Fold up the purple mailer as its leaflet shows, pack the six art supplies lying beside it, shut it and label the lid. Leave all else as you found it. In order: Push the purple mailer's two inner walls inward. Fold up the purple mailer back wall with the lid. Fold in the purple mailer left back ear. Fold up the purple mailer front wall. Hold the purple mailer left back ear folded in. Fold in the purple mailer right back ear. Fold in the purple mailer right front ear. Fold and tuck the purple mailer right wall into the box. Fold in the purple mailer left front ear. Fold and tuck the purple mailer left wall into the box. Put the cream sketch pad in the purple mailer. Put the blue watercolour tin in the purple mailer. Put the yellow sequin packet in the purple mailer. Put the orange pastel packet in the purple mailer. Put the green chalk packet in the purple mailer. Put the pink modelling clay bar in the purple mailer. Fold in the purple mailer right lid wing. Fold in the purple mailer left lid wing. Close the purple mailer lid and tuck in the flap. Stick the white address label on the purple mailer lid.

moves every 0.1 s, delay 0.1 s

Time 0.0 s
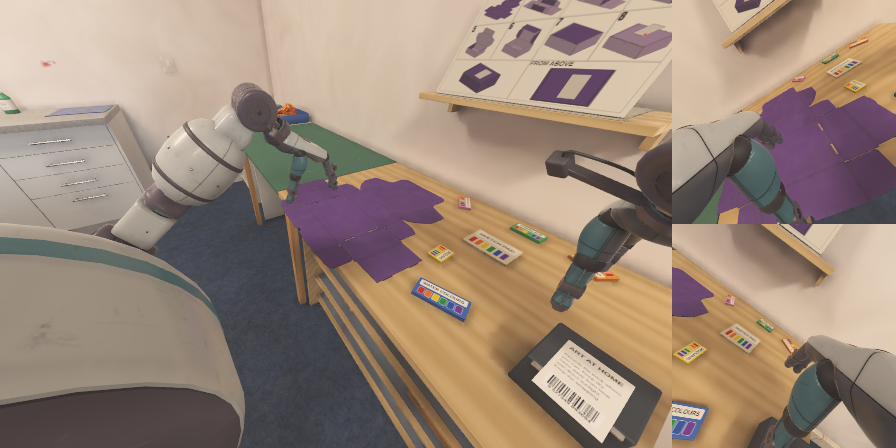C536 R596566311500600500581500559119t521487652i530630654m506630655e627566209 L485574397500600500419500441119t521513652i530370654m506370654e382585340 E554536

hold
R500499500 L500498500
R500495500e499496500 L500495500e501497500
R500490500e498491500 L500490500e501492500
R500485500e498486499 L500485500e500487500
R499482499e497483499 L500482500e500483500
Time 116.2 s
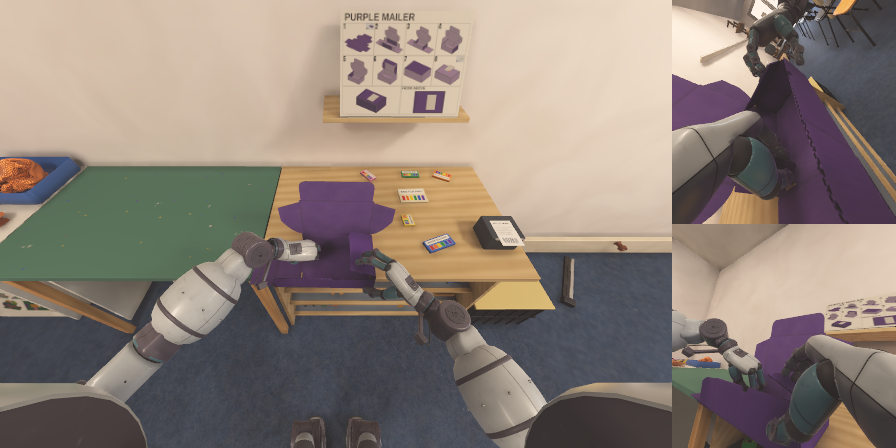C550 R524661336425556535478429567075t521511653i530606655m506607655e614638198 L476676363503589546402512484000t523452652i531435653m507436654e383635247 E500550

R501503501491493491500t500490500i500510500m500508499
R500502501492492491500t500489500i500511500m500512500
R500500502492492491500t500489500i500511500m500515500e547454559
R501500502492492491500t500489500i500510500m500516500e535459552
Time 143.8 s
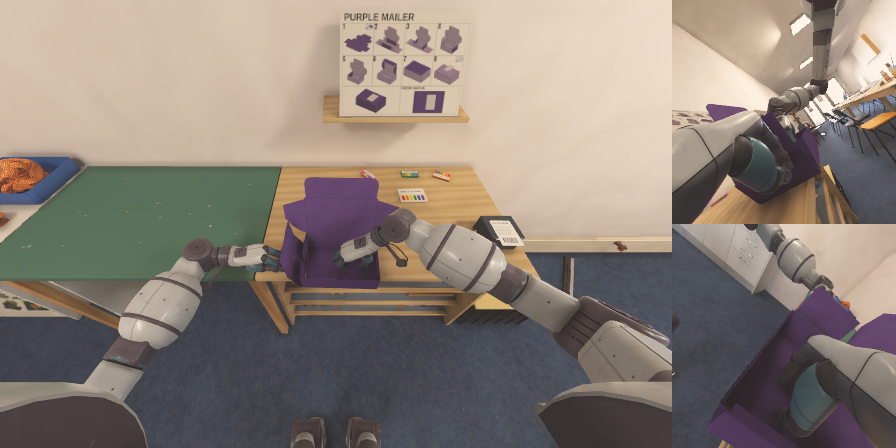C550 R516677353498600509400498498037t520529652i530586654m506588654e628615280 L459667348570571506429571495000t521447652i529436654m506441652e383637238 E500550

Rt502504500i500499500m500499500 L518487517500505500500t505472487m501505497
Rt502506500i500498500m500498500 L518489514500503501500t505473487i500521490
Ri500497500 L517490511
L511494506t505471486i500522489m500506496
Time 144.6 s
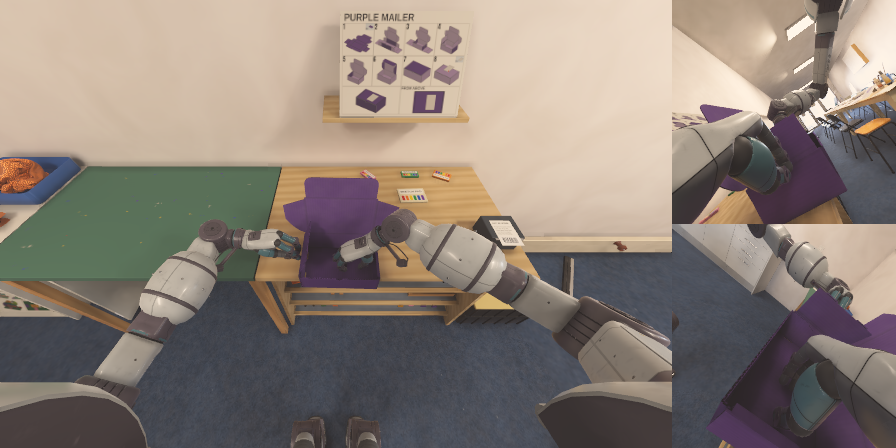C550 R516676353498600509400498498036t519529652i529586654m506586654e628615280 L468660354570571501429570499000t520447652i529436654m506441652e387637251 E500550

Rt502500500m500501500 L498499501500500498500t505476489i500517492m501502498
Rt502500501 L494497502500501496500t503498497i501494500m500486502
L489495503500501495500t502522502i501477501m499471504
Rt502503501i500499501 L487494504500501495500t502532502i501468501m500467504
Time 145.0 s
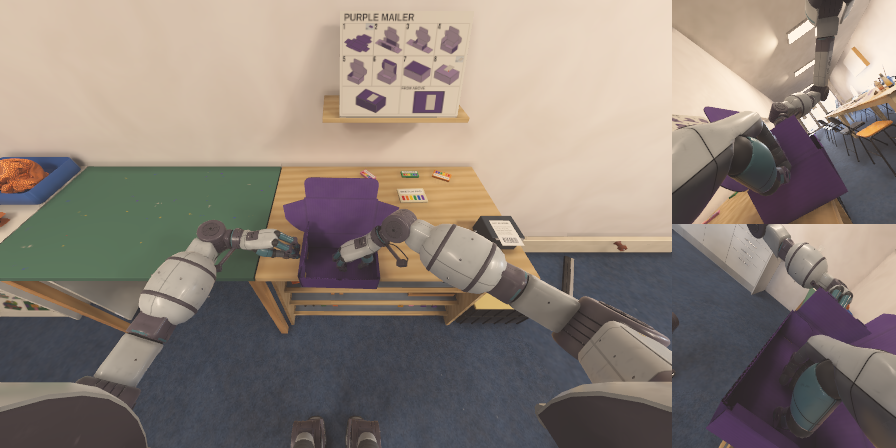C550 R516677353498600509400498498037t519529652i529586654m506587654e628615280 L466659354573569500431573500000t520447651i527433654m506434653e387637251 E500550

Rt502503500i500499500m500499500 L486495503500501495500t500530502i502475500m500479500
Rt502502500 L487495503500501495500i502482499m500489499
Ri501501500m499500500 L487494504499502495500i503490498
Rt502501500m500501500 L487494504499502495500t500502500
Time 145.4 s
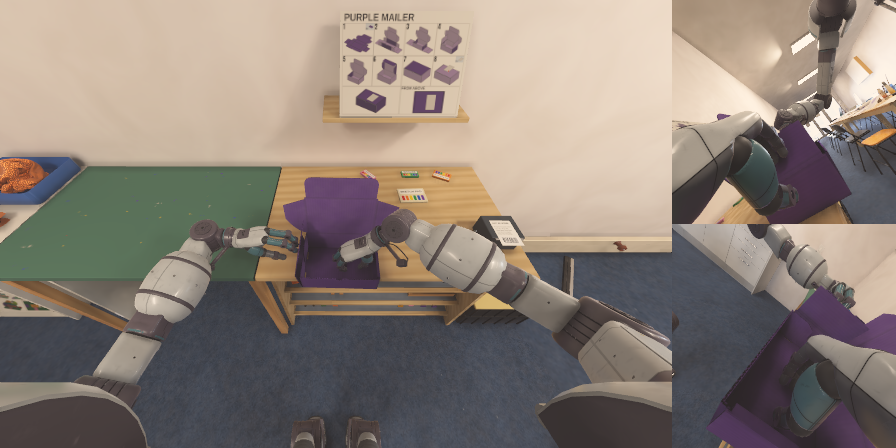C550 R516676353498600509400498498037t519529652i529586654m506587654e628615280 L461656355577563500437577501053t521478653i530403654m506406655e387637251 E500550

L502494503
Rt502500501 L527495501500500498500i500499500e508505502
L543498500i500501501
Rt502503500i500500501m500499500 L540505500i500502501
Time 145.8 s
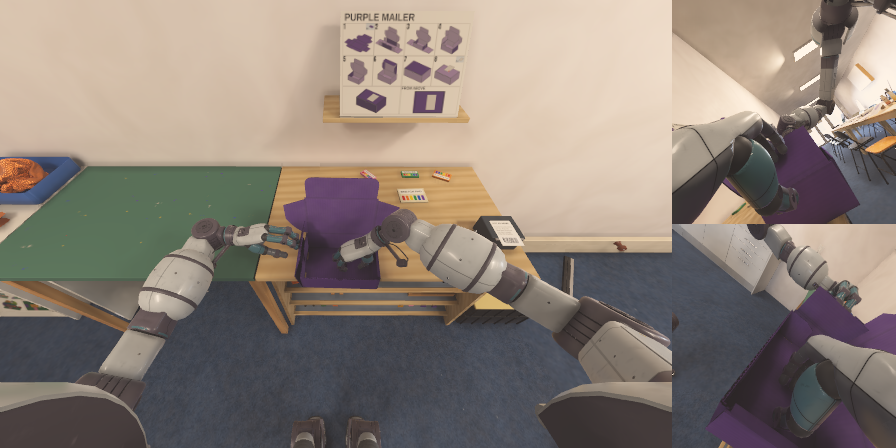C550 R516676353498600509400498498037t520529652i530586654m506588654e629615280 L465653355580560498440580502057t521480653i531399653m506404655e389638253 E500550

L527509502500500504500t500503500i500499501m500497500
Rt502501500 L516509502500500510500i499499501
Ri500501500m500501500 L510507503500500515500i499501500m500496500
Rt502501501 L509508503500500517500m500497500
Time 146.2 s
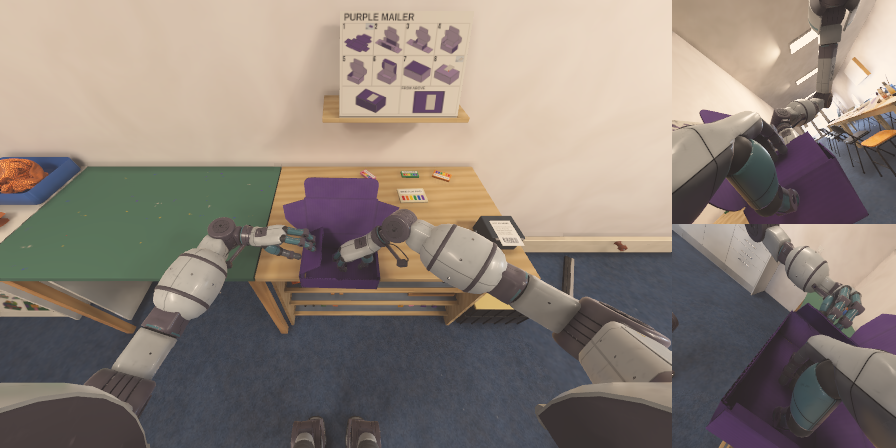C550 R516676353497600509400497498037t520529652i530585655m506587654e628615280 L475656355575567498434575502061t521482653i530399655m506403654e392639254 E500550

Rt502501501i500502500 L509509503501500518500
Rt502500501 L509510502501499518500i500501500
L507510501500499517500i500501500m500501500
L506511501500500516500
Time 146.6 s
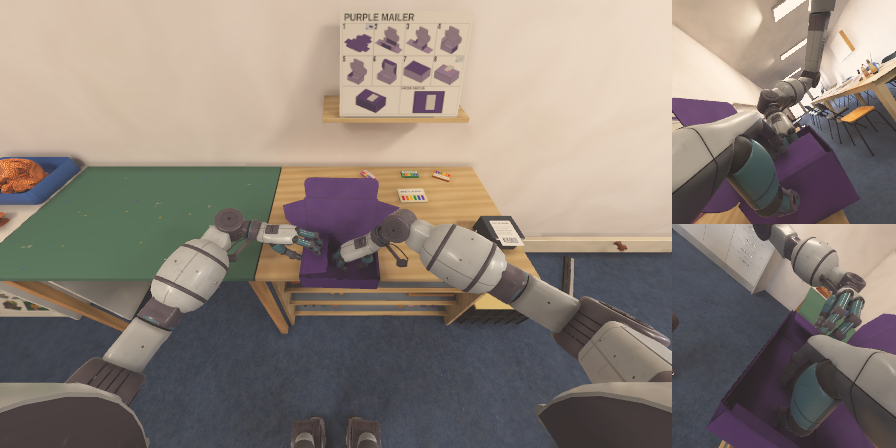C550 R516676353498600509400498498037t520529653i530586654m506588654e628615280 L478660356556583499417556502061t521482653i530401654m506400654e387635258 E500550

L505511502501500515500t500497500i500503500m500503500
L504511501500500513500t501493500i500504500m500501500
L503510501500500511500
L502510501500500510500t501494500i500503500m500501500
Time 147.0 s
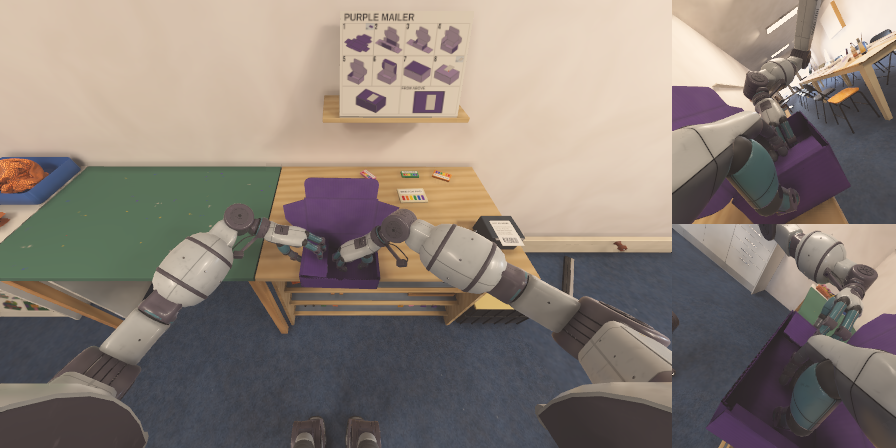C550 R516676353498600509400498498037t520529653i530586654m506588654e628615280 L479664356539592499408539502056t521480653i530404654m506402654e384632262 E500550

L501512501500500510500i500503500m500503500
L501513501500500510500t500496499i500503500
L500513502500500510500t500496499i500503500
L499512501500500510500t500496499i500504500m500502500
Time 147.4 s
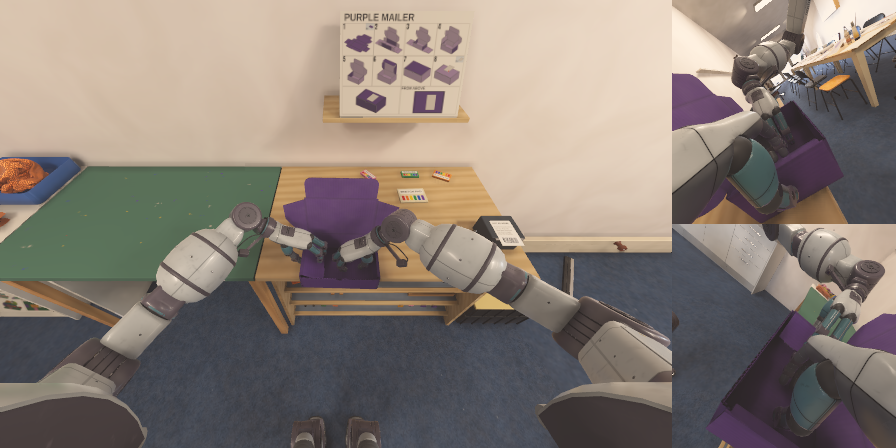C550 R516676353498600509400498498037t520529653i530586654m506588654e628615280 L478669356526596500404526502050t522476653i530407654m506405654e383630265 E500550

L498510502500500509500t500497500
L497509501500500509500i500503500m500502500
L496508502500500508500t500497500m500502500
L496505501t500497500i500503500m500502500
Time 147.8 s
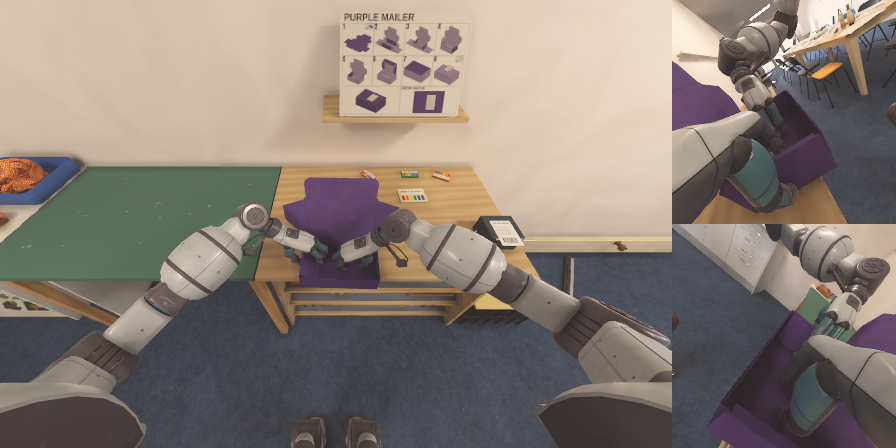C550 R516676353498600509400498498037t520529653i530586654m506588654e628615280 L477672356514599500401514502044t522473653i530409654m506407654e383629268 E500550

L497503502t500497500m500502500
R500501501500500500500 L501501501t500498500i500503500m500502500
Lt500497500i500504500m500502500
Lt500496499i500505499m500503500
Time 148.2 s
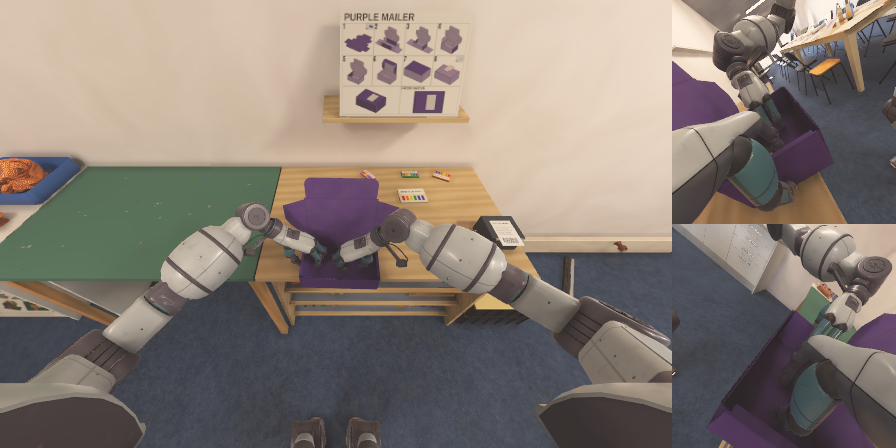C550 R516676352499600509400499498038t521529653i530587654m506588654e628615280 L477673355512599499401512502039t522470653i530411654m506409654e383628268 E500550

Ri500501500 Lt500495499i500505499m500503500
Lt500494499i500506499m500503500
Rt500498500i500501500 Lt500494499i500506499m500503500
Lt500492499i500506499
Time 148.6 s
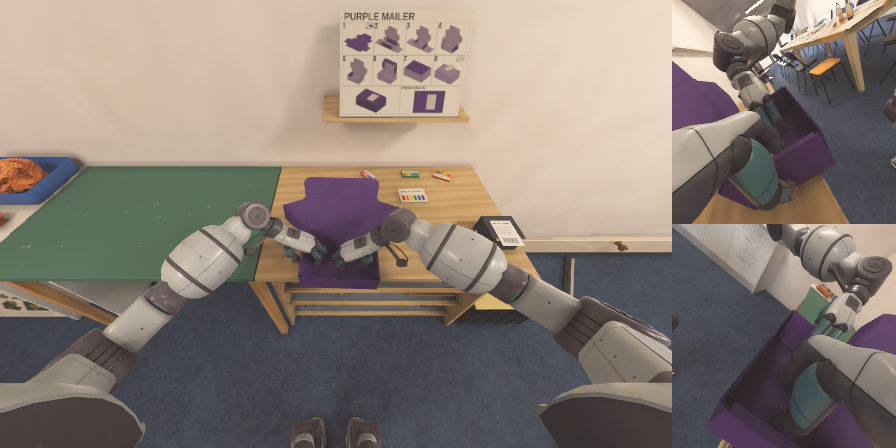C550 R516676353498600509400498498038t521529653i530588654m506588654e628615280 L477672356512599500401512502033t522467652i530414654m506413654e383628268 E500550

Rt500498500 Lt501491498i500506499m500503499
Lt501490498i500507499m500503499
R501507498499500501500 L497504500t501490498i500508499m500504499
R501513497499500502500 L494507500t501490498
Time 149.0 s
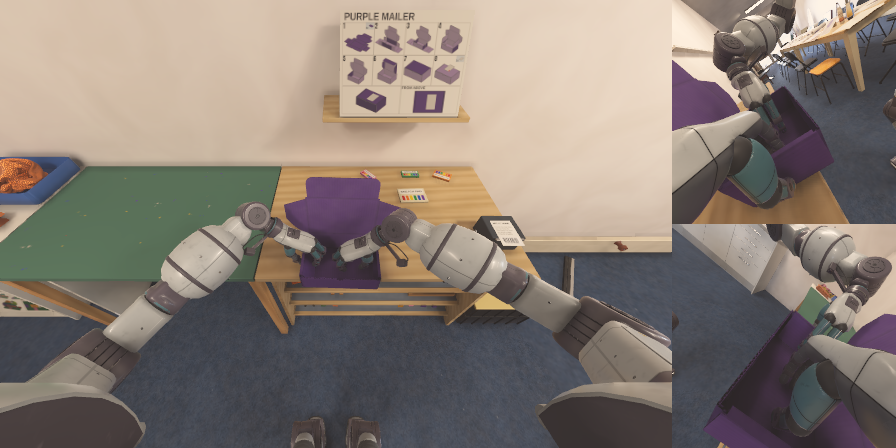C550 R516676353498600509400498498041t521527653i530588654m506588654e628615280 L476673356512599500401512502025t522462652i530418654m506416653e383628268 E500550

R501514497 L494507500t500490498i499508498m500503500
R501514498 Lt500491498i499509498m500504500
L498504500t501492498i500511497m500505499
Rt503499501 Lt502491498i500512497m500506499
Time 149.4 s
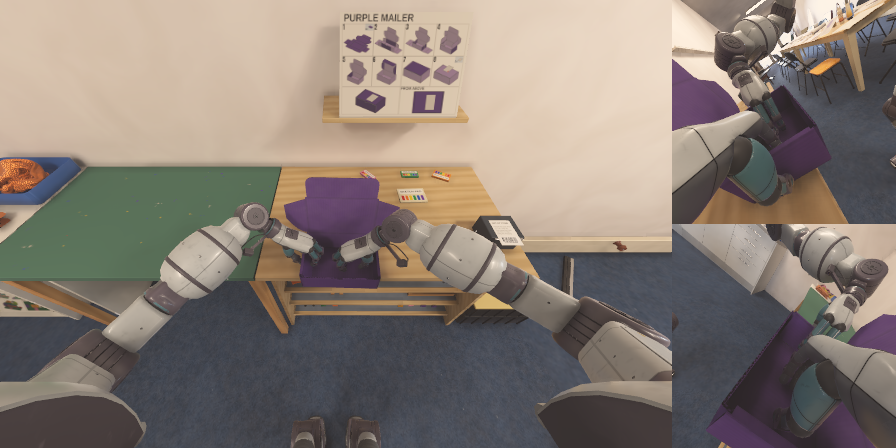C550 R516677353498600509400498498040t519528652i529588654m506588654e628615280 L475674357512599500401512502019t521458651i529419654m506418654e382628269 E500550

Rt504499501 L498504500500501501500t502490497i500513497
Lt502489497
Rt505499501 L498503501t502488496i500514496m500506498
Rt505499502i501500501 L498504501499500501500t502487496
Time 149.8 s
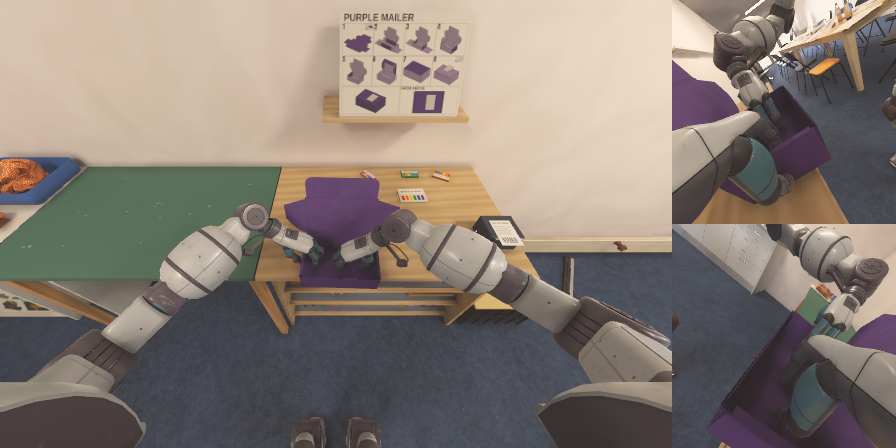C550 R516676353498600509400498498040t519528652i529588654m506588654e628615280 L475674356512599500401512503018t522457651i529419654m506418654e382628269 E500550

Rt506499502 Lt502486496i500515496m501507498
hold
Rt506499501 Lt502485495i500515495
Rt506499501i500501500
